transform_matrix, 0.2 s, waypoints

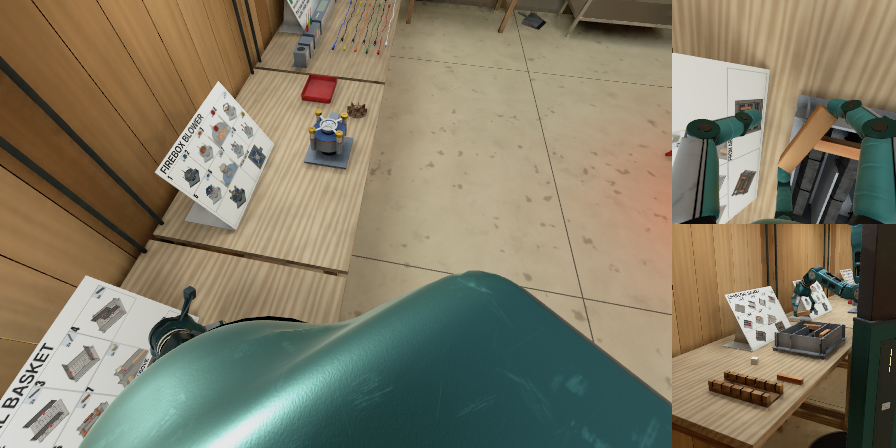R 387 125 148, 26 5 -96, -94 -24 -26, 95, tips 0 -39 153, 55 32 152, -56 33 152. Base. Camera 80 -46 856, 38 -35 -86, -67 -74 0
matrix: 0.244 -0.935 0.257 0.387 -0.970 -0.238 0.053 0.125 0.011 -0.263 -0.965 0.148; gripper: 0.095; thumb: 0.000 -0.039 0.153; index: 0.055 0.032 0.152; middle: -0.056 0.033 0.152
base: 0.000 0.000 0.000

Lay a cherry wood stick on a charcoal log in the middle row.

matrix: 0.369 -0.898 0.242 0.354 -0.930 -0.357 0.090 0.152 0.006 -0.258 -0.966 0.145; gripper: 0.081; thumb: 0.000 -0.039 0.152; index: 0.046 0.027 0.152; middle: -0.047 0.027 0.152
